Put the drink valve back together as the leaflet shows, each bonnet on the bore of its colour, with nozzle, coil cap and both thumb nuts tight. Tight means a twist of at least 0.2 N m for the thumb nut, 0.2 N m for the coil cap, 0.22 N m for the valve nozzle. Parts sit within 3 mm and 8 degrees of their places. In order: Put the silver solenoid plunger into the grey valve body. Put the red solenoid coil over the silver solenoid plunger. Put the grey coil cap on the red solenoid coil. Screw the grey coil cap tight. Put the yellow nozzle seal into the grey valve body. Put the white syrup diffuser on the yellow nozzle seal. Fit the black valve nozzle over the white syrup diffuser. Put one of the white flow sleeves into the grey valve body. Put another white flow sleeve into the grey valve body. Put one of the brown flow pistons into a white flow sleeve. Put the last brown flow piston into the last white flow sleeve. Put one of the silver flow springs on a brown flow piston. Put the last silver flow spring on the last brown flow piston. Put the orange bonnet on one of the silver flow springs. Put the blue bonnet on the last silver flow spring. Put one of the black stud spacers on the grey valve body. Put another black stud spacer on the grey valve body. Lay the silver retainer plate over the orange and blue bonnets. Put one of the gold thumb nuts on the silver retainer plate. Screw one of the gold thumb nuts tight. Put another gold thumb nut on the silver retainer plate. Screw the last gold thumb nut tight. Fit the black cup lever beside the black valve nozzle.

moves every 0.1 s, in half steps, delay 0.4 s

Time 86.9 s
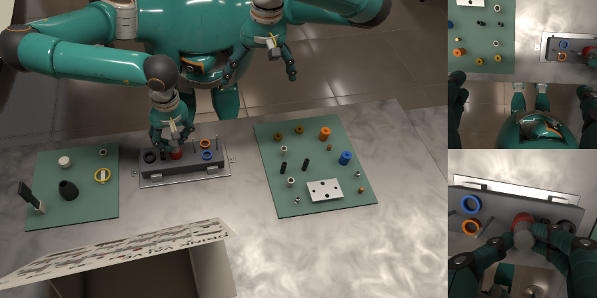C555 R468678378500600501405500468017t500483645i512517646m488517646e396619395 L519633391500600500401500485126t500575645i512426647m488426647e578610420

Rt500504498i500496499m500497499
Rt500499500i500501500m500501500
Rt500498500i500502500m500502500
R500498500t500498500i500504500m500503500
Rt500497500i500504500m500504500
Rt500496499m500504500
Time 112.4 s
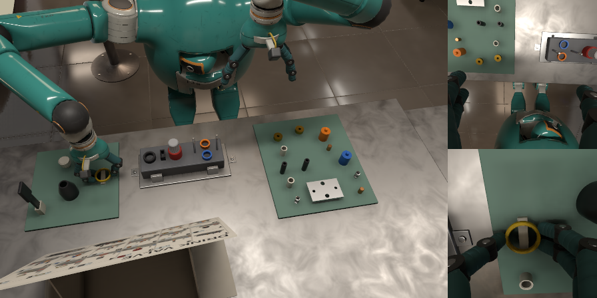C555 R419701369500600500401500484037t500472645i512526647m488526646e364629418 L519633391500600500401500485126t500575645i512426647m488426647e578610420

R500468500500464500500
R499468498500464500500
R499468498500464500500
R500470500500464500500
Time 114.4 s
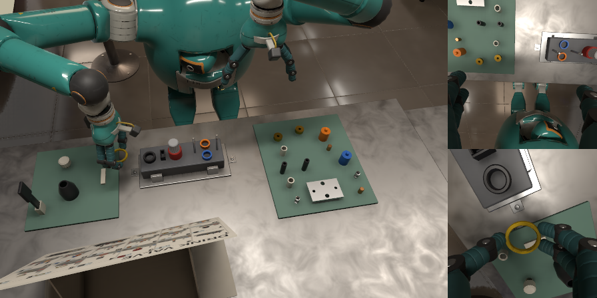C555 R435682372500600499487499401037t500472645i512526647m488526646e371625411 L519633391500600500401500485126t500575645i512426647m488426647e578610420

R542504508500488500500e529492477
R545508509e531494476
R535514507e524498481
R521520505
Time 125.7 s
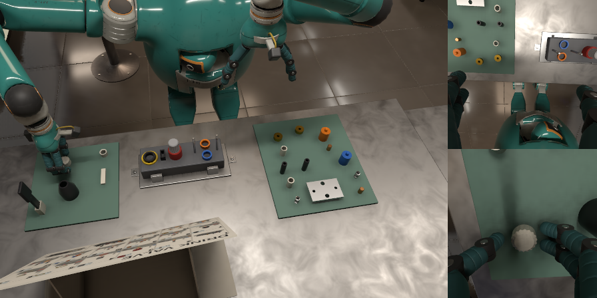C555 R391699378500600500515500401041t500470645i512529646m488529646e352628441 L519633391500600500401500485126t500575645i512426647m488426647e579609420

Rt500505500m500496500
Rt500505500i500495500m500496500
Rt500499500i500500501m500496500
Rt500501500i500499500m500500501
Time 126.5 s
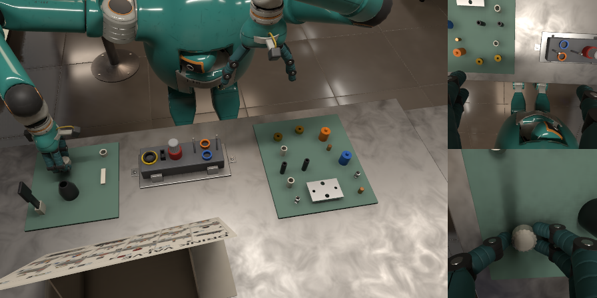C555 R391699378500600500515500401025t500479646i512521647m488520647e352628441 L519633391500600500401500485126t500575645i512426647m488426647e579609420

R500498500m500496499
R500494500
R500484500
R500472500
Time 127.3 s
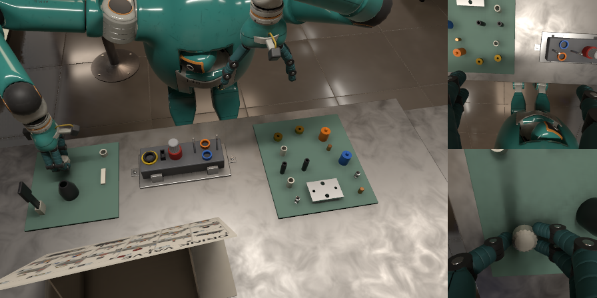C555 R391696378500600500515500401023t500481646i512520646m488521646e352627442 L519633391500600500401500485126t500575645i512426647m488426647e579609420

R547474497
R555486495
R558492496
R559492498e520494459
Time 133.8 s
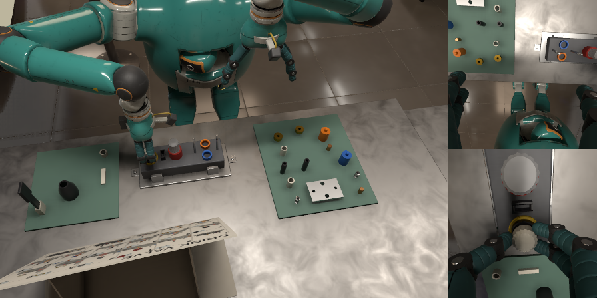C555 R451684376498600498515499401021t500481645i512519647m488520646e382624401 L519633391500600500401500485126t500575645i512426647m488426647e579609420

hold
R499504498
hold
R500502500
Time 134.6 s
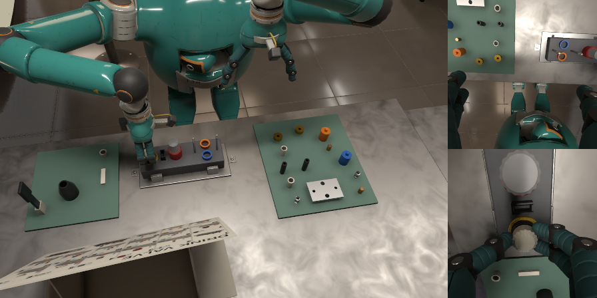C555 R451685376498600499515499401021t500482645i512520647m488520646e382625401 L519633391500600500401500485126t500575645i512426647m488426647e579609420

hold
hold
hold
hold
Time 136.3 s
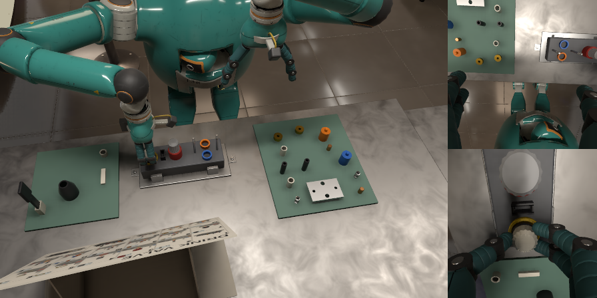C555 R451686376498600498515499401021t500482645i512520647m488520646e382625401 L519633391500600500401500485126t500575645i512426647m488426647e579609420

Rm500487495
Rt500516493
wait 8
R499502498
hold
R500500500
hold
R499498498
hold
hold
hold
hold
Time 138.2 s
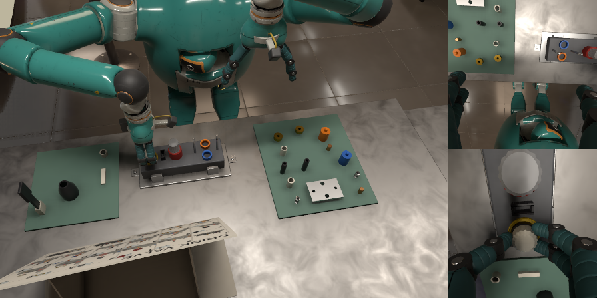C555 R451686376498600499515499401021t500482645i512519646m488519646e382625401 L519633391500600500401500485126t500575645i512426647m488426647e579609420

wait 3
Rt500508497i500494498m500493498
R500500500t500501500i500499500m500499500
Rt500499500i500502500m500502500
Rt500498500i500503500m500503500
R499502498501500497500t500497500i500503500m500503500
R499502498503500496500
R499500498m500500499
Rt500499500i500501500m500499500
Rt500499500i500501500m500500501
Rt500498500i500501500m500501501
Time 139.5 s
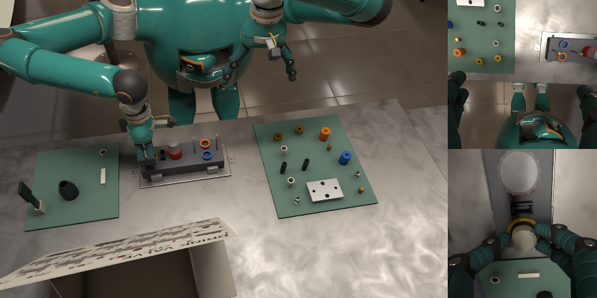C555 R451686376499600499515499401028t500477645i512522647m488523646e381626401 L519633391500600500401500485126t500575645i512426647m488426647e579609420

hold
R500502500
hold
R500502500
R500502500
R500504500
hold
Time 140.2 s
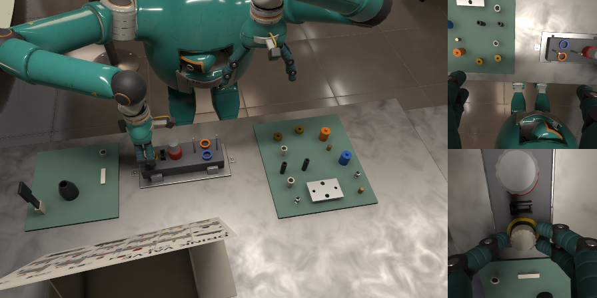C555 R451686375500600500515500401031t500475645i512524647m488523647e381626401 L519633391500600500401500485126t500575645i512426647m488426647e579609420

R500502500
R500502500
hold
R500502500
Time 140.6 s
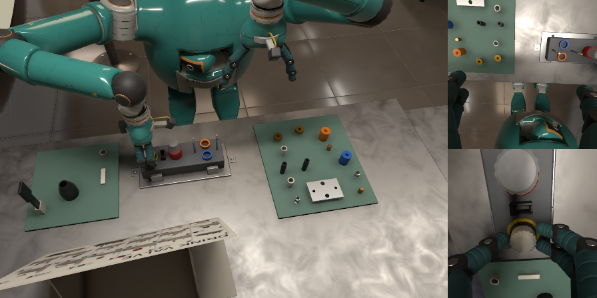C555 R451687375500600500515500401032t500475645i512524647m488523647e381626401 L519633391500600500401500485126t500575645i512426647m488426647e579609420

R500502500
R500502500
R500502500
R500504500
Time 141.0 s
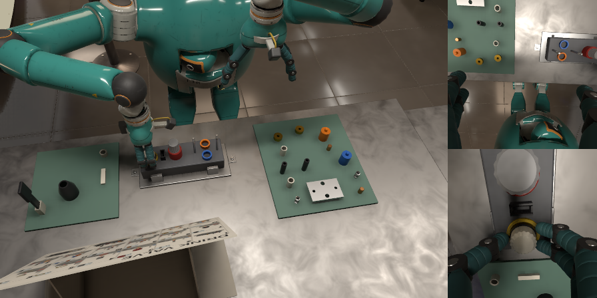C555 R451687375500600500515500401032t500475645i512524647m488523647e381626401 L519633391500600500401500485126t500575645i512426647m488426647e579609420

Rm500501500
R500504500
hold
R500504500
Ri500501500
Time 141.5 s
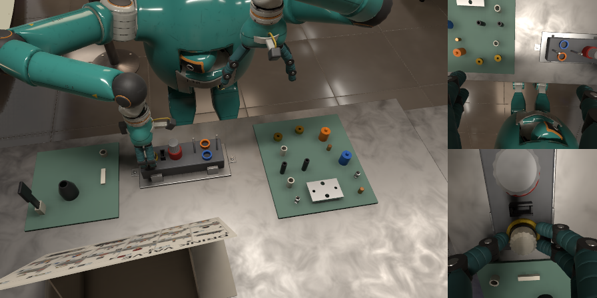C555 R451688375500600499515499401032t500475645i512524647m488524646e381626401 L519633391500600500401500485126t500575645i512426647m488426647e579609420

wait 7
Rt500505499i500496499m500497499
R500504500t500506499m500496499
Ri500496499
R500506500
hold
hold
hold
R500508500
hold
hold
hold
hold
hold
hold
R500500500
hold
hold
Rt500505498i500496499m500496499
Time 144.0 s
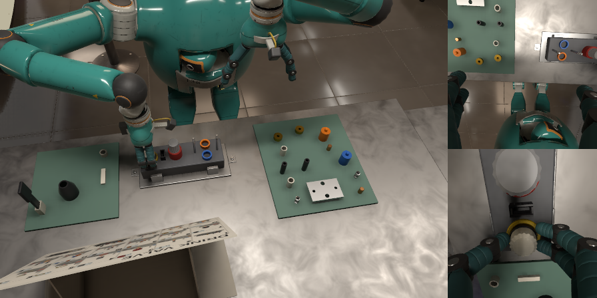C555 R451688375500600499515499401030t500477645i512523646m488523646e381627401 L519633391500600500401500485126t500575645i512426647m488426647e579609420

R500500500t500506498i500495499m500495499
hold
Ri500495499m500495499
Rt500506498i500494499m500494499
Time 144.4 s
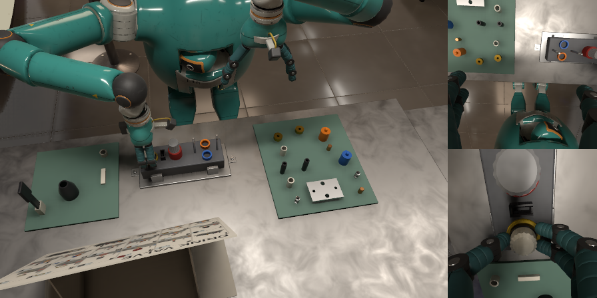C555 R451688375500600499515500401028t500477645i512523646m488523646e381626401 L519633391500600500401500485126t500575645i512426647m488426647e579609420

Rt500505499i500496499m500496499
Rt500502500i500499500m500499500
Rt500499500i500501500m500501500
Rt500498500i500503500m500503500
Rt500496500i500504500m500504500
Rt500495500i500505500m500505500
Rt500487500i500510500m500510500
Rt500487500i500509500m500509500
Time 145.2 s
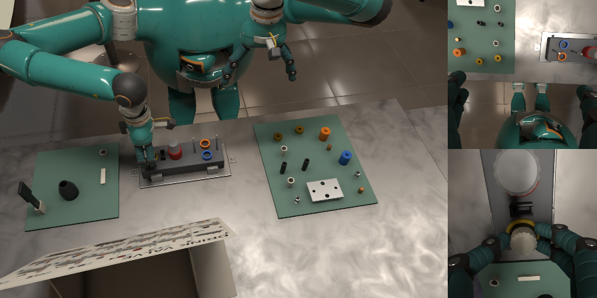C555 R451688375500600500515500401027t500478645i512522646m488522646e381626401 L519633391500600500401500485126t500575645i512426647m488426647e579609420

Rt500492500
hold
Rt500500501
hold
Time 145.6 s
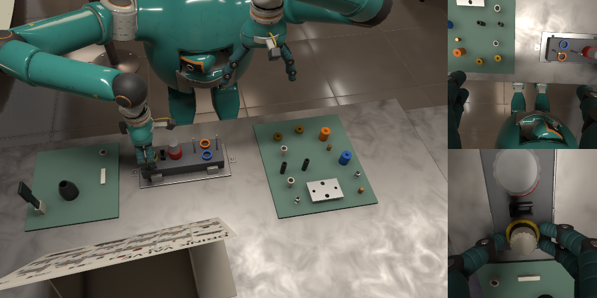C555 R451688375500600500515500401048t500466645i512532646m488531646e381626401 L519633391500600500401500485126t500575645i512426647m488426647e579609420

R500498500
R500486500
R497472499500498500500
R487464495500496500500
R472464489500492500500
R461476484500486500500
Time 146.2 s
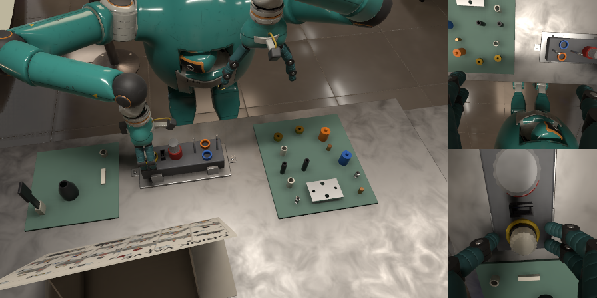C555 R451687376500600500515500401053t500464646i512534646m488534646e381626401 L519633391500600500401500485126t500575645i512426647m488426647e579609420

R452488484500482500500
R448496481500482500500
R446496480500482500500
R446498482500482500500
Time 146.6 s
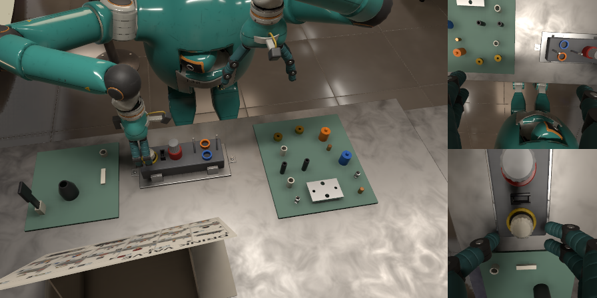C555 R447680374500600499520499402053t500464646i512534646m488534646e378624404 L519633391500600500401500485126t500575645i512426647m488426647e579609420

R446498482500482500500
R446502480501480502500
R447502479501480502500
R448502481500482500500
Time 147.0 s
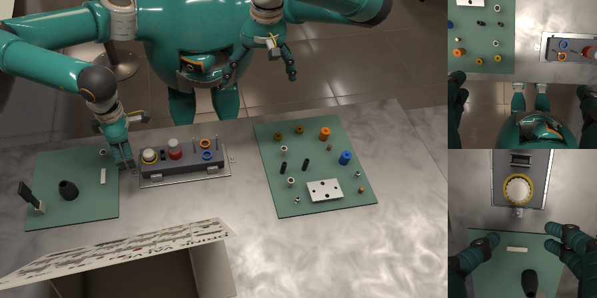C555 R436679370500600499533499406053t500464646i512534646m488534646e371626410 L519633391500600500401500485126t500575645i512426647m488426647e579609420

R446504482500482500500e482498522
R448504481500482500500
R447504479500482500500
R448506481500480500500
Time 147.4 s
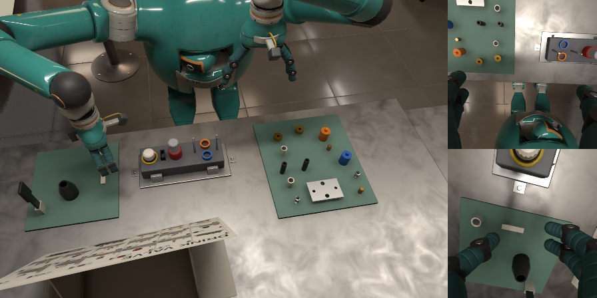C555 R424679366500600500546500411053t500464646i512534646m488534646e367627414 L519633391500600500401500485126t500575645i512426647m488426647e579609420

R446504482501480502500
R447504479501482502500
R450508480500482500500
R458522483498486501500
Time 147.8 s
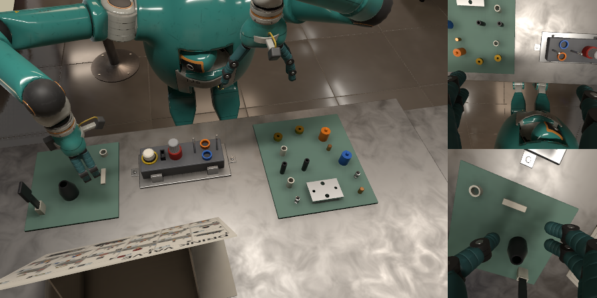C555 R413680361501600500558500419053t500464646i512534646m488534646e363627418 L519633391500600500401500485126t500575645i512426647m488426647e579609420

R469536486498492501500
R483540493500496500500
R496534500
R501524502
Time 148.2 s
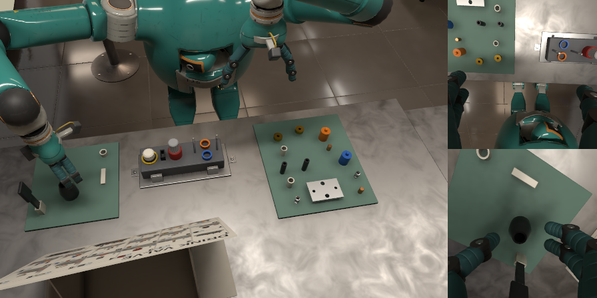C555 R402682357500600501569500428053t500464646i512534646m488534646e362628420 L519633391500600500401500485126t500575645i512426647m488426647e579609420

R500516500
hold
hold
hold
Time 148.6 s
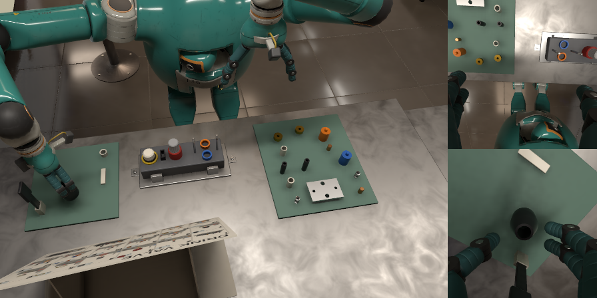C555 R399689356500600501571500430053t500464646i512534646m488534646e361630421 L519633391500600500401500485126t500575645i512426647m488426647e579609420

hold
R500504500
R500506500
R502510499
R503510501
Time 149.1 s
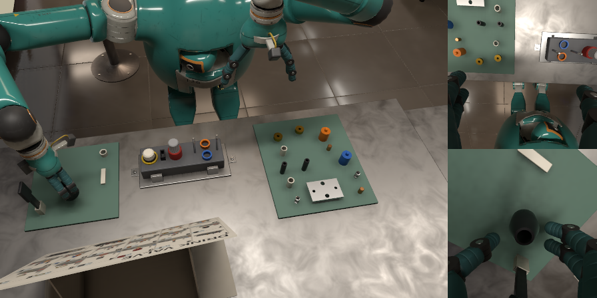C555 R399691356500600500571500430053t500464646i512534646m488534646e361630420 L519633391500600500401500485126t500575645i512426647m488426647e579609420

R501512502
R500512500498500501500
R500512500
R500510500
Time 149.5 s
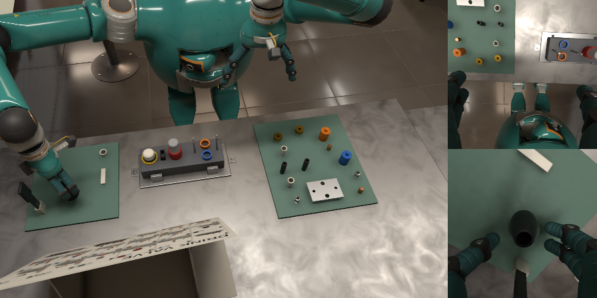C555 R399692356500600500571500430053t500464646i512534646m488534646e361631420 L519633391500600500401500485126t500575645i512426647m488426647e579609420

R502510499
R503510501
R503510501
R500510500
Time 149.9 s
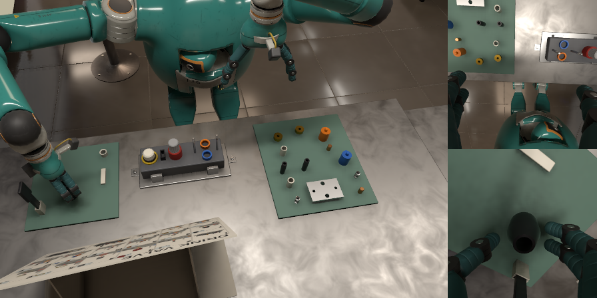C555 R399695356500600500571500429053t500464646i512534646m488534646e361631420 L519633391500600500401500485126t500575645i512426647m488426647e579609420

R500508500
hold
R503502501
hold
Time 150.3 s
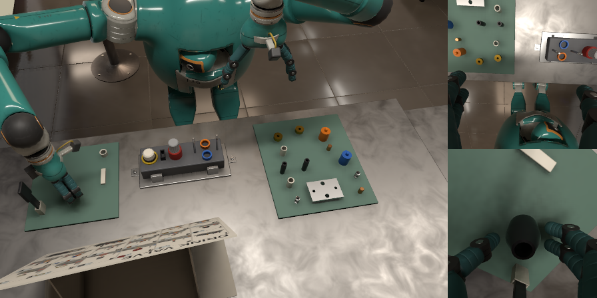C555 R399697356500600500571500430053t500464646i512534646m488534646e361632420 L519633391500600500401500485126t500575645i512426647m488426647e579609420

R500500500
hold
Rt500505500i500495501m500496501
hold
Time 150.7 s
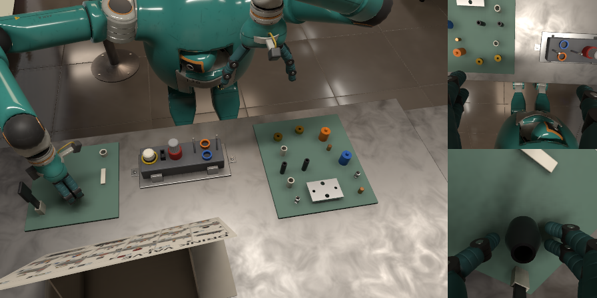C555 R399698356500600500571500430053t500464646i512534646m488534646e361632420 L519633391500600500401500485126t500575645i512426647m488426647e579609420

Rt500505500i500495500m500495500
Rt500505500i500494500m500495500
Rt500506500i500494500m500495500
Rt500506500i500495500m500495500
Rt500501500i500499500m500495500
Rt500503499i500497499m500498499
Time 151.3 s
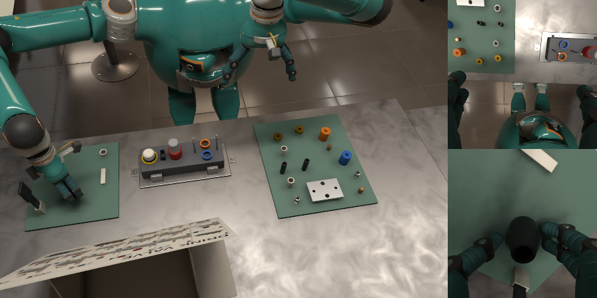C555 R399698356500600500571500430044t500469646i512529647m488530647e361632420 L519633391500600500401500485126t500575645i512426647m488426647e579609420

Rt500507498i500495499m500496499
Rt500510497i500493498m500494498
hold
Ri500492498m500493498
hold
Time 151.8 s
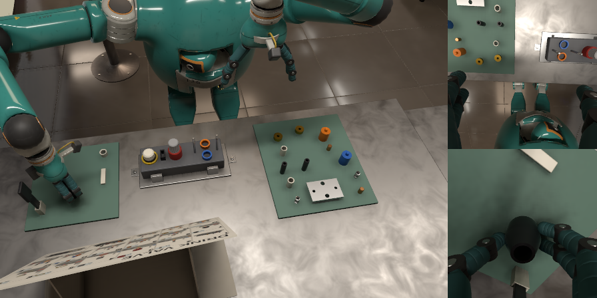C555 R399698356500600500571500430037t500472646i512526647m488526647e361632420 L519633391500600500401500485126t500575645i512426647m488426647e579609420

hold
R500494500
R500488500
R500478500
R500470500
R505462502500496500500e504484503
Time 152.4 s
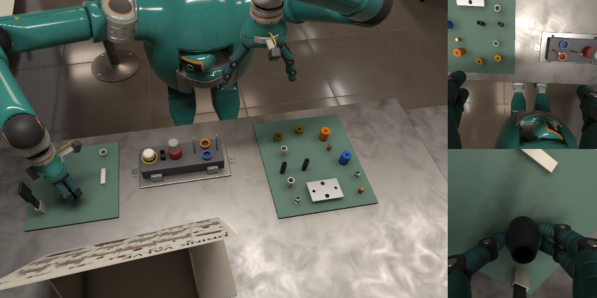C555 R399697356500600500571500430036t500473645i512525647m488526646e361632420 L519633391500600500401500485126t500575645i512426647m488426647e579609420

R509460505500488500500
R513468505500478500500
R516482505500470500500
R519490506500464500500
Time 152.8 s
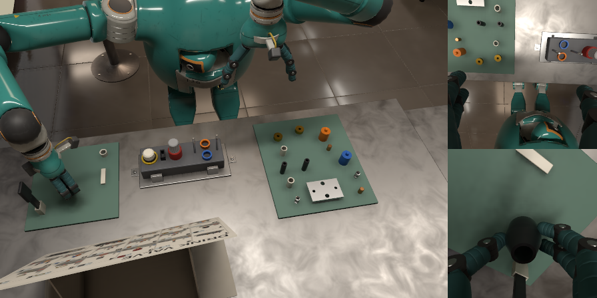C555 R400691356500600500572500430035t500473645i512525647m488526646e361630420 L519633391500600500401500485126t500575645i512426647m488426647e579609420

R519490506500464500500
R519492506500464500500
R520494508500464500500
R520492508500464500500
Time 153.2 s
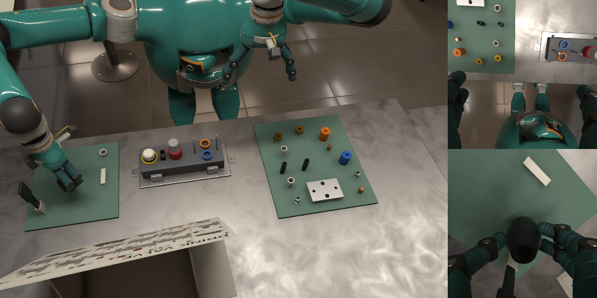C555 R403686357500600499585500447035t500473645i512525647m488526646e362629420 L519633391500600500401500485126t500575645i512426647m488426647e578609420

R519492506500464500500
R519494506500466500500
R519494506502466499500
R517492507502464499500
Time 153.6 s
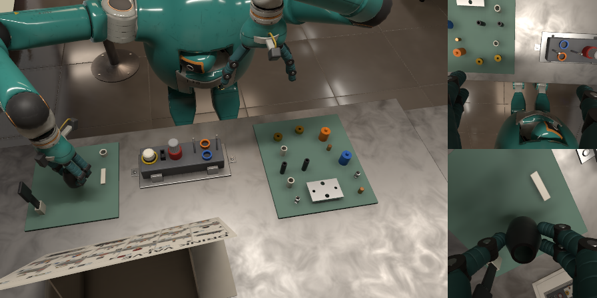C555 R407685359500600499596500472035t500473645i512525647m488526646e362629419 L519633391500600500401500485126t500575645i512426647m488426647e578609420

R517492507500464500500
R519492506500464500500
R519492506500464500500
R519494506500464500500e506492495
